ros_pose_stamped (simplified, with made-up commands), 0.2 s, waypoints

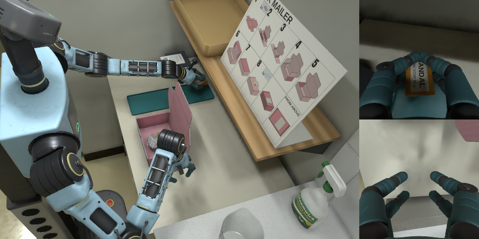R 420 -158 937, 18 2 -98, 98 7 18, 34, tips 18 -25 131, 19 25 131, -19 25 131, -19 -25 131. L 696 332 879, 80 14 -59, 17 -99 0, 0, tips 19 5 130, 19 -5 131, -19 -29 131, -19 29 131. Base. Camera 201 -649 1906, 24 58 -78, 95 -32 6
right_pose: {position: {x: 0.4200, y: -0.1577, z: 0.9373}, orientation: {x: 0.679, y: 0.728, z: 0.067, w: 0.060}}
right_gripper: {position: 0.0342}
right_thumb: {thumb_x: 0.0185, thumb_y: -0.0254, thumb_z: 0.1311}
right_index: {index_x: 0.0186, index_y: 0.0250, index_z: 0.1312}
right_middle: {middle_x: -0.0186, middle_y: 0.0251, middle_z: 0.1311}
right_ring: {ring_x: -0.0186, ring_y: -0.0249, ring_z: 0.1307}
left_pose: {position: {x: 0.6958, y: 0.3316, z: 0.8794}, orientation: {x: -0.888, y: -0.075, z: -0.453, w: 0.039}}
left_gripper: {position: 0.0000}
left_thumb: {thumb_x: 0.0187, thumb_y: 0.0054, thumb_z: 0.1300}
left_index: {index_x: 0.0186, index_y: -0.0049, index_z: 0.1307}
left_middle: {middle_x: -0.0186, middle_y: -0.0292, middle_z: 0.1308}
left_ring: {ring_x: -0.0186, ring_y: 0.0293, ring_z: 0.1306}
base: {forward: 0.0000, left: 0.0000, turn_left: 0.000}

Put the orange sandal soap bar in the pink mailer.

right_pose: {position: {x: 0.4199, y: -0.1575, z: 0.9372}, orientation: {x: 0.679, y: 0.728, z: 0.067, w: 0.061}}
right_gripper: {position: 0.0347}
right_thumb: {thumb_x: 0.0185, thumb_y: -0.0252, thumb_z: 0.1314}
right_index: {index_x: 0.0186, index_y: 0.0256, index_z: 0.1310}
right_middle: {middle_x: -0.0186, middle_y: 0.0260, middle_z: 0.1308}
right_ring: {ring_x: -0.0186, ring_y: -0.0253, ring_z: 0.1308}
left_pose: {position: {x: 0.6938, y: 0.3317, z: 0.8845}, orientation: {x: -0.888, y: -0.075, z: -0.452, w: 0.038}}
left_thumb: {thumb_x: 0.0187, thumb_y: -0.0077, thumb_z: 0.1235}
left_index: {index_x: 0.0186, index_y: 0.0165, index_z: 0.1181}
left_middle: {middle_x: -0.0186, middle_y: -0.0055, middle_z: 0.1238}
left_ring: {ring_x: -0.0186, ring_y: 0.0055, ring_z: 0.1236}
base: {forward: 0.0001, left: 0.0000, turn_left: 0.000}
